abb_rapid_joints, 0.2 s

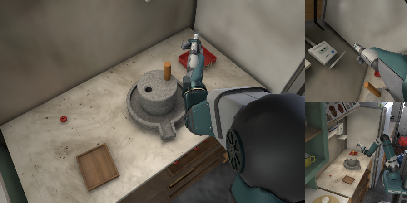R joints 44 25 128 -62 90, 517 -401 291, 99 -13 0, -13 -99 0, 0, tips 64 96 80, 23 81 105, 5 84 111. Torso joints 580. Base. Camera 214 19 789, 39 -40 -83, -76 -64 -5
MoveAbsJ [44.4,24.9,127.5,-62.3,90.1], vmax, fine, tool0;
g_MoveTo 0.0;
Set_thumb [63.8,96.2,79.6];
Set_index [23.2,80.7,104.8];
Set_middle [4.7,84.0,111.3];
Set_torso [580.0];
Set_base [0.0,0.0,0.0];

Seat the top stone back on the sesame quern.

Stop;
